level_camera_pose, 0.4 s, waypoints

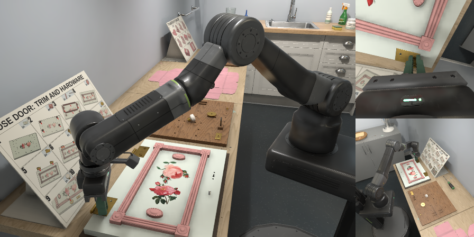R -188 524 518, 0 100 0, 10 0 -99, 8. Base. Camera 545, 0 46 89, 100 0 0
R453631380500600500510500401008 B500500500

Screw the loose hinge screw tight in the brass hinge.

R453631379500600500433500426000
